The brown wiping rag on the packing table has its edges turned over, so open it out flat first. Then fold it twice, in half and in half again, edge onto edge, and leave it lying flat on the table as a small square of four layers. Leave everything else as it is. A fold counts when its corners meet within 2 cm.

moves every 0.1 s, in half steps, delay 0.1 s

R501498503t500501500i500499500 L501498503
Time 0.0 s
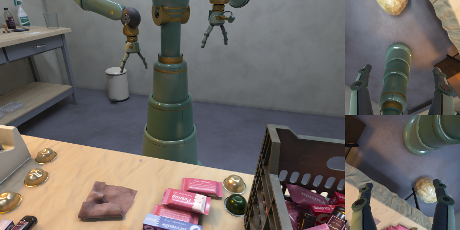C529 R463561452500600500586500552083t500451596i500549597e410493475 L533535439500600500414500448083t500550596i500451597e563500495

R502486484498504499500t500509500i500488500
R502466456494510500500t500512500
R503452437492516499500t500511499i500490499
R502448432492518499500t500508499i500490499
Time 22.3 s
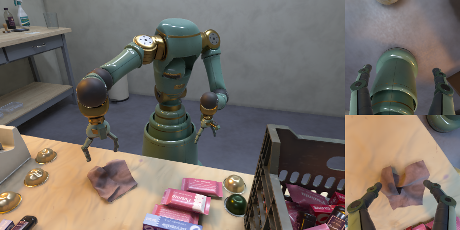C529 R453592365500600499580501560059t500465596i500535597e437563425 L533630439500600500414500448083t500550596i500451597e555608495

R498498506500492500500
hold
hold
R499516502499500502500e500500500
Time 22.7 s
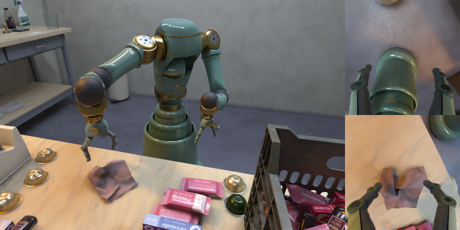C529 R452591366500600500573500569059t500465596i500535597e436563426 L533630439500600500414500448083t500550596i500451597e555608495

R500536500497498501500
R499542502
R501538503
R501530503
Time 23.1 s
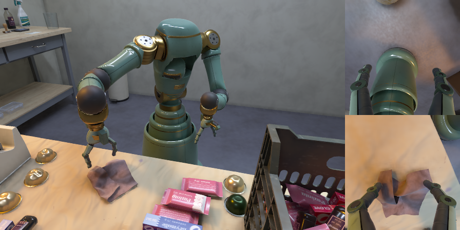C529 R452598366499600499572501569059t500465596i500535597e435564427 L533630439500600500414500448083t500550596i500451597e555608495

R501522503
R500516504
R500510504
hold
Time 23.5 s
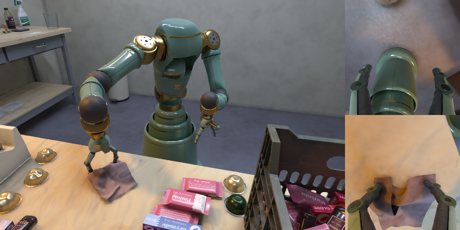C529 R452603366500600499572501569060t500464596i500535597e435566427 L533630439500600500414500448083t500550596i500451597e555608495

hold
R495504507501502503500t500497500i500504500
R491504512501504503500t500491500i500510500
R485504518499506502500t500490500i500511501
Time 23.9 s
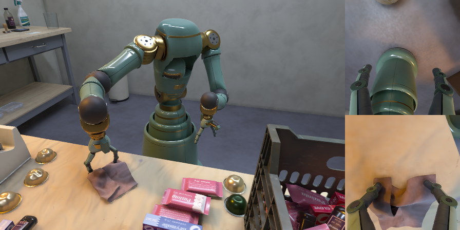C529 R452603366500600499573501569061t500464596i500535596e435566427 L533630439500600500414500448083t500550596i500451597e555608495

R478504524500508500500t500492499i500510500
R473504526500510500500t500496499
R473502526500512500500
R475502525499512502500i500499501
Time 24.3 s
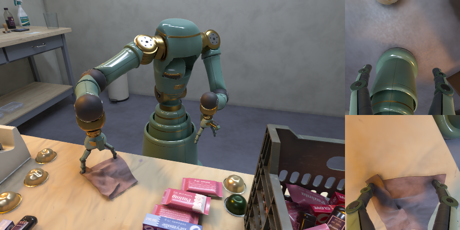C529 R448603369500600499576501565083t500454596i500548596e430566431 L533630439500600500414500448083t500550596i500451597e555608495

R479502520499510502500t500503501i500497501
R485498516t500510502i500488503
R492492510500502500500t500518502i500475504
R497478507t500525500i500463501
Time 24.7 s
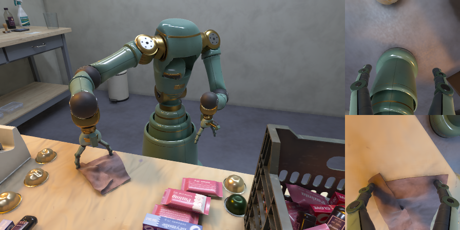C529 R443603373499600499581501559081t500456596i500548596e425564434 L533630439500600500414500448083t500550596i500451597e555608495

R500460504t500521499i500466498
R504448501t500486499i500513498
R507448498500498500500
R505466498
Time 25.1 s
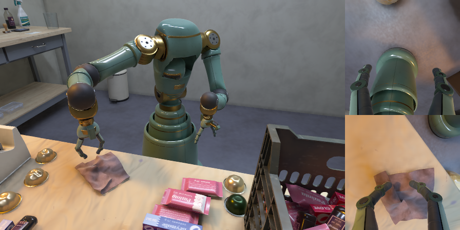C529 R443597373499600499581501559029t500476597i500517598e425562434 L533630439500600500414500448083t500550596i500451597e555608495

hold
hold
Ri500502499
R503498503498498499500t500506500i500496499
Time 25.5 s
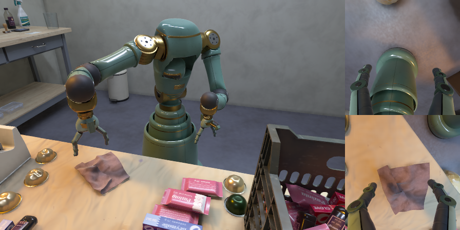C529 R444592373499600499580501560074t500457597i500542597e426561433 L533630439500600500414500448083t500550596i500451597e555608495

R510500497488494493500t500515500i500489500
R518500492478492485500t500513500i500489500
R523500492475490482500i500488500
R523500490474490484500t500503500i500489500
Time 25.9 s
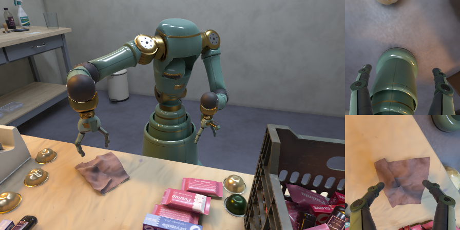C529 R446593371507599489578502563052t500470597i500532597e424561434 L533630439500600500414500448083t500550596i500451597e555608495

R521502491476490484500t500502500i500488500
R518502492477492487500t500504500i500488500
R516504493481494488500t500506500i500489500
R513506494485494490500t500508500i500494500
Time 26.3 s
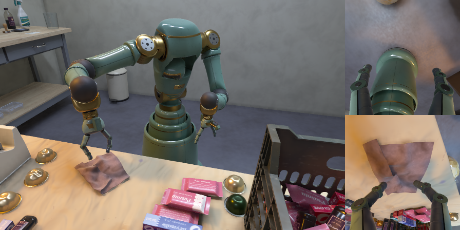C529 R451594368518595473574505568035t500473597i500519597e420560438 L533630439500600500414500448083t500550596i500451597e555608495

R510506497488494493500t500512500i500495500
R506506500491496496500t500505499i500492498
R504508501t500515494i500476488
R502510501498500499500t500505499i500494498
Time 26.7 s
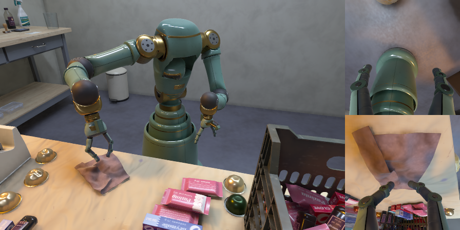C529 R453595367523591467571507570016t500483596i500511596e418558440 L533630439500600500414500448083t500550596i500451597e555608495

R501516503t500513495i500487493
R500518504t500497503i500513506
R500520504i500512505
R501520503
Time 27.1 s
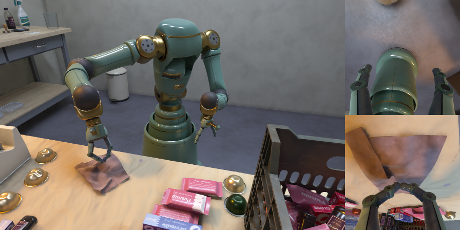C529 R453599367523591466572507569002t500491595i500504594e418559440 L533630439500600500414500448083t500550596i500451597e555608495

R499518502
R499514502i500502500
R500510504
R500506504
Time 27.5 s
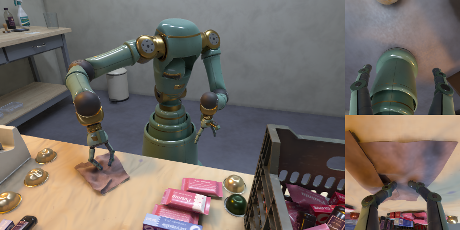C529 R453603367524591466572507570014t500487597i500512597e418561440 L533630439500600500414500448083t500550596i500451597e555608495

hold
R499504502i500502501
hold
Ri500503502
R497504501500500500500t500493500i500510502
R491502495501500498500t500482500i500524501
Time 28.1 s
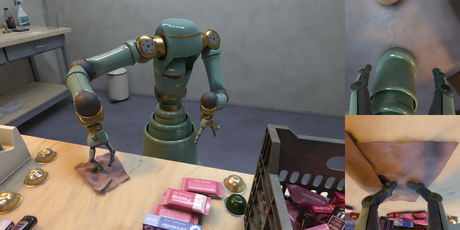C529 R453603367524591466572507569013t500487597i500511595e418561440 L533630439500600500414500448083t500550596i500451597e555608495

R485502490500498494500t500471500i500541498
R482504485502498494500t500471500i500549492
R482506485i500547487
R484508485503500499500t500490499
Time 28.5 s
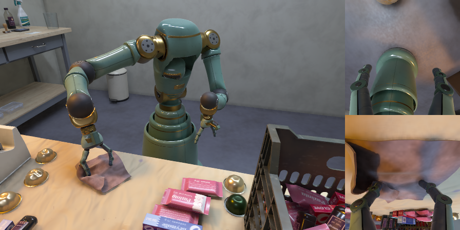C529 R450603364527590467571504570065t500460598i500537598e419562439 L533630439500600500414500448083t500550596i500451597e555608495

R485500488t500496499i500509495
R488500491t500498499i500489507
R491498495i500483511
R494494498503498497500i500485509
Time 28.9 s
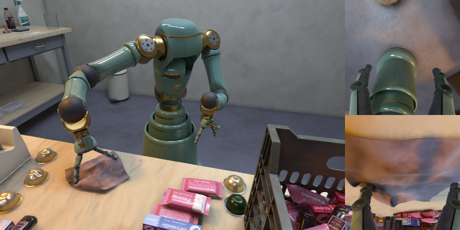C529 R447604361528590468571503570083t500450596i500565588e422565437 L533630439500600500414500448083t500550596i500451597e555608495

R494488498504498495500
R490488492506498496500i500495502
R482490485507498494500t500501500i500498501
R479494481
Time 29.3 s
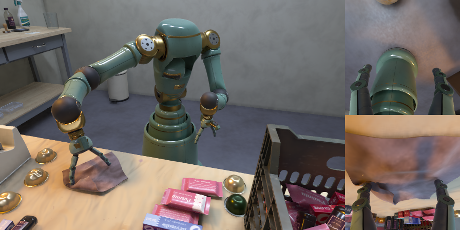C529 R445602359530591471571499571083t500450596i500550597e424565435 L533630439500600500414500448083t500550596i500451597e555608495

R477496481
R477496482
R482494485
R488482491497502503500
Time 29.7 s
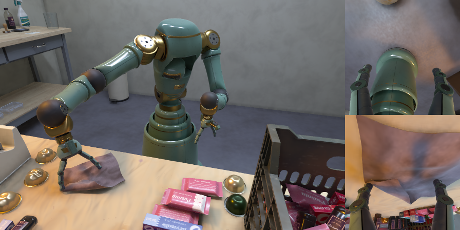C529 R440602354533591473570496571083t500451596i500550597e431565430 L533630439500600500414500448083t500550596i500451597e555608495

R494470498496502505500
R500464504493502506500
R505466508493502506500
R503478508
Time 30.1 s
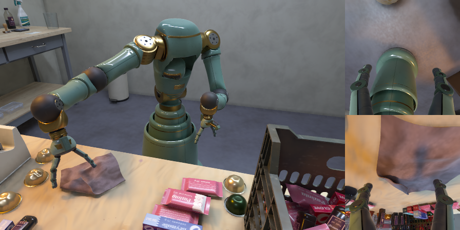C529 R439597353530591470571500571083t500451596i500550597e432563429 L533630439500600500414500448083t500550596i500451597e555608495

R502490505
hold
hold
hold
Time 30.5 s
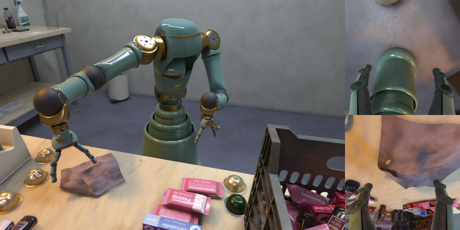C529 R439595353528591468571502570083t500451596i500550597e430563430 L533630439500600500414500448083t500550596i500451597e555608495

hold
hold
R506498507504524501500t500505501i500493500
R511496511507548503500t500513501i500488500
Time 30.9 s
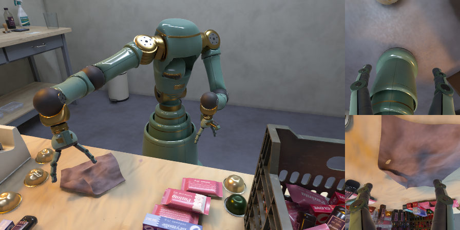C529 R439595353528591468571502570083t500451596i500550597e430563430 L533630439500600500414500448083t500550596i500451597e555608495

R515496512507558503500
R515498510506560502500t500510499i500490499
R515498510502560501500t500506499i500490499
R513498509500558500500t500505500i500489500
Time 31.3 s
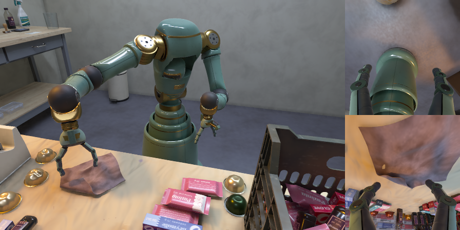C529 R442594354513593465593501538062t500464597i500537597e427563432 L533630439500600500414500448083t500550596i500451597e555608495

R512498509498554499500t500505500i500488500e500498500
R512498509496548499500t500505500i500488500
R508496507496540499500t500506500i500488500
R506498507496534499500t500507500i500488500
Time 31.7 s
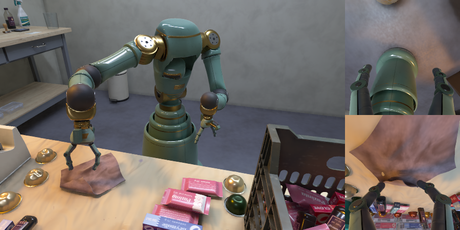C529 R444594356499592462600501499043t500470596i500524597e426563433 L533630439500600500414500448083t500550596i500451597e555608495

R506498507496526499500t500508500i500495500
R504500506496518499500t500512500i500495500
R503502503497510501500t500510500i500499500
R501508503t500508497i500484494
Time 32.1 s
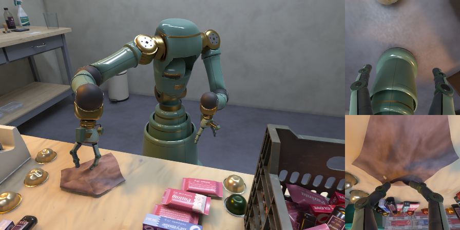C529 R445595356492591460598500480024t500480597i500514597e426564433 L533630439500600500414500448083t500550596i500451597e555608495

R499518502500502500500t500504500i500498500
R498528499t500509497i500488495
R498528493t500517492i500481488
R497520486497500501500t500499501i500505502
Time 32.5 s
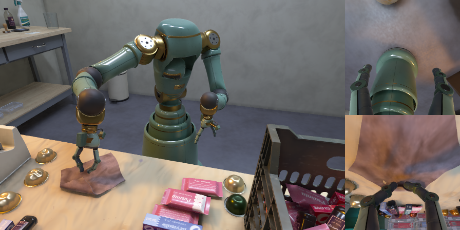C529 R445599356491591460597500477007t500489595i500507595e427565433 L533630439500600500414500448083t500550596i500451597e555608495

R495506481495500502500
R494492476495500502500
R495484474496500500500
R494482472496500500500
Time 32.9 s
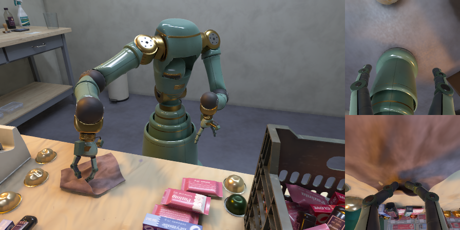C529 R444601351490590458597501477010t500489596i500509596e431567430 L533630439500600500414500448083t500550596i500451597e555608495

R492488471493500502500
R492496471493500502500
R493506474493500502500
R495510474493500502500
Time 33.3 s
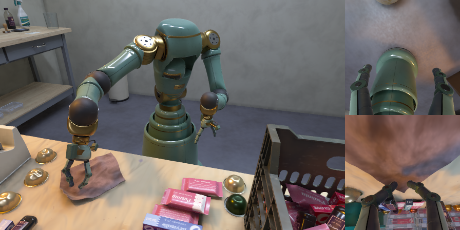C529 R442599345489588455597500477012t500488596i500511597e436566427 L533630439500600500414500448083t500550596i500451597e555608495

R494514476493500502500
R495514479493500502500
R497506486493500502500
R497498492495500502500
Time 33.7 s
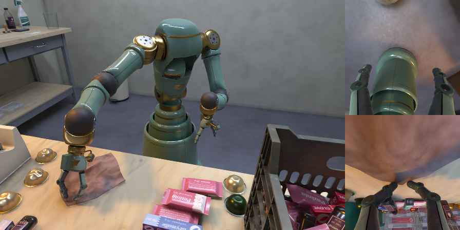C529 R441602339488586450597500477013t500488596i500511597e443566424 L533630439500600500414500448083t500550596i500451597e555608495

R499484497
R501470503502498501500
R499462508504494500500
R496462516508486501500
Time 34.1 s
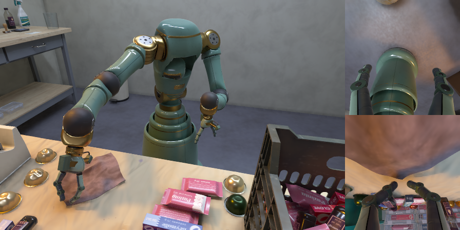C529 R440600337488585449598501478013t500488596i500511597e444565422 L533630439500600500414500448083t500550596i500451597e555608495

R495466524512472502500
R493472529516460504500
R492480531518456505500
R492486531516456504500
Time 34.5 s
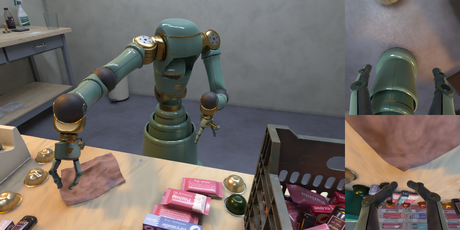C529 R439593340495589455600503497013t500488596i500511597e441562423 L533630439500600500414500448083t500550596i500451597e555608495

R492490533515454501500
R492492533513450501500
R492492533511448498500
R492494533510450497500
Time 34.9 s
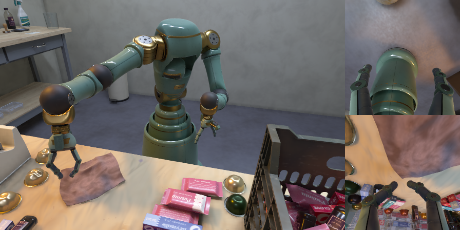C529 R437592347508594466595504531013t500488596i500511597e438560424 L533630439500600500414500448083t500550596i500451597e555608495

R495496524507468498500
hold
R502498505500498500500
hold
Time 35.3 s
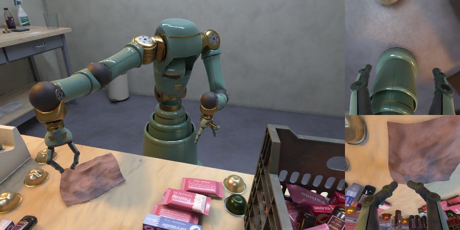C529 R436591351516595474585500553013t500488596i500511597e437559425 L533630439500600500414500448083t500550596i500451597e555608495

R500500504498502499500t500494500i500506500
R494516504495506496500
R489534502493510495500
R490542503495508496500
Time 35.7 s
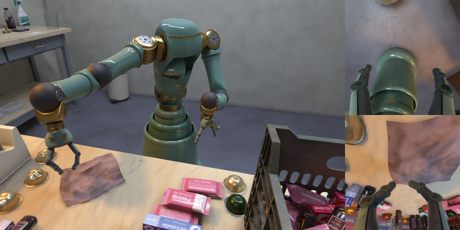C529 R436593351517594472586500552020t500484596i500515597e436560425 L533630439500600500414500448083t500550596i500451597e555608495

R497538503497504497500
R500532504
R502524505
R502516505
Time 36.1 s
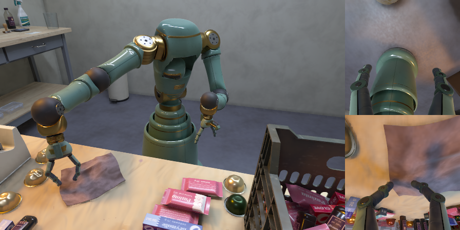C529 R434601350518593469588499548024t500482596i500517597e435564427 L533630439500600500414500448083t500550596i500451597e555608495

R500508504
R500504504
hold
Rt500501500
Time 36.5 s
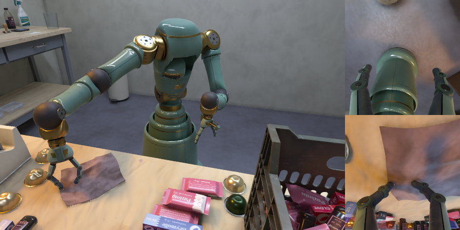C529 R434603350518593469587499548024t500482596i500517597e435564427 L533630439500600500414500448083t500550596i500451597e555608495

hold
Rt500504500i500495500
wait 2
Rt500504500i500495500
Rt500504500i500495500
hold
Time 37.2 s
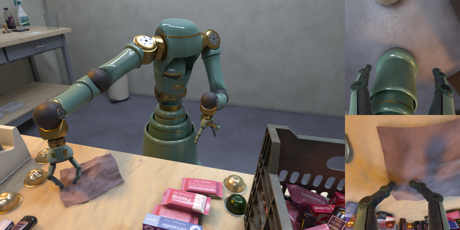C529 R434603350518593469587499548018t500484596i500514597e436564427 L533630439500600500414500448083t500550596i500451597e555608495

Rt500504500i500495500
Rt500504500i500495500
Rt500504500
Rt500499500i500495500
Ri500495500
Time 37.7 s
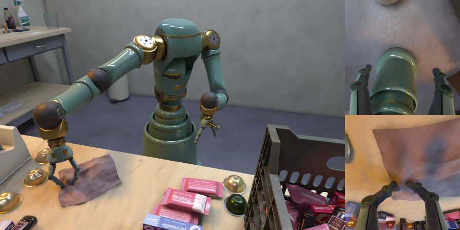C529 R434603350518593469588499548010t500487596i500508597e436564427 L533630439500600500414500448083t500550596i500451597e555608495

Ri500495500
Ri500495500
Ri500496500
Ri500496500
Ri500496501
Ri500496501
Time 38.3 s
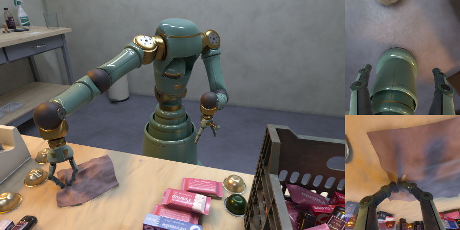C529 R434603350518593469587499548004t500486596i500501596e436564427 L533630439500600500414500448083t500550596i500451597e555608495

Rt500504499i500494497
Rt500514495i500484489
Rt500521490i500476479
R502500505t500520490i500477479
R506490507499500502500
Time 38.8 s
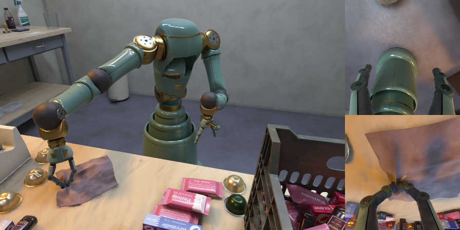C529 R434603350518593469587499548000t500487595i500498595e436564427 L533630439500600500414500448083t500550596i500451597e555608495

R509480510499500504500
R514470514496500505500t500517492i500480483
R521466517495500509500t500511496i500487491
R531468520493500512500t500509497i500489493
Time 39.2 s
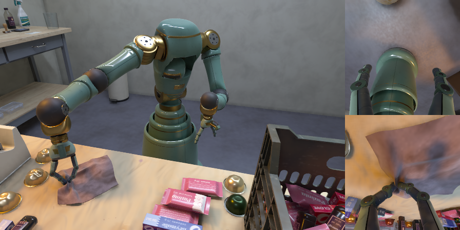C529 R436600351516593468587502548000t500488595i500498595e432565429 L533630439500600500414500448083t500550596i500451597e555608495

R536474524493500512500
R536482524493500512500e479492516
R532488523493500512500e483488511
R521492517495500509500e492494505
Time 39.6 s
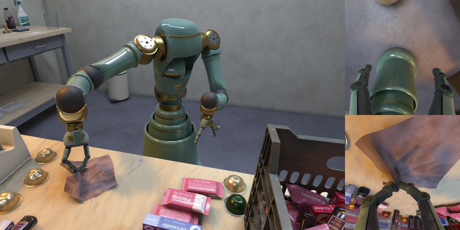C529 R443595355507593463587512548000t500488596i500498596e426563433 L533630439500600500414500448083t500550596i500451597e555608495

hold
R501498503
hold
hold
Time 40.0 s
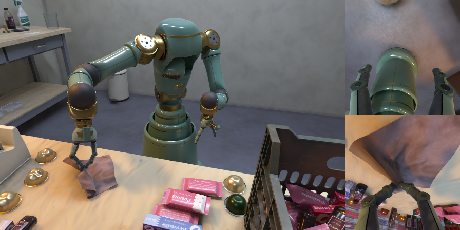C529 R445594357504592461586517548000t500488596i500498596e425562434 L533630439500600500414500448083t500550596i500451597e555608495

hold
hold
hold
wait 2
R512500509498510506500
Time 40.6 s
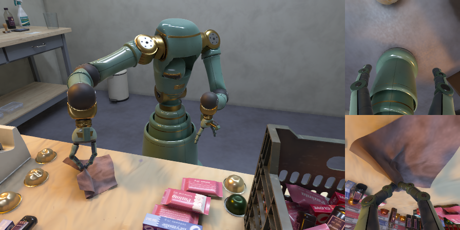C529 R445594357504592461586517548000t500488596i500498596e425562434 L533630439500600500414500448083t500550596i500451597e555608495

R523502513496522509500
R528504515496524511500
R527506515496522511500
R523508513496518511500
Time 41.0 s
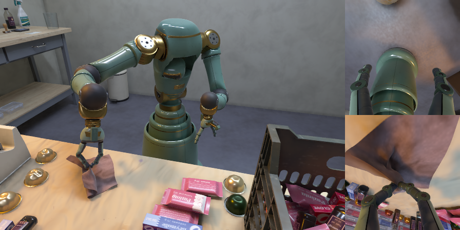C529 R449595359494591459590522537000t500488596i500498596e425563434 L533630439500600500414500448083t500550596i500451597e555608495

R519510512496514509500
R515512510497512507500
R513516509497508507500
R512520509497506507500
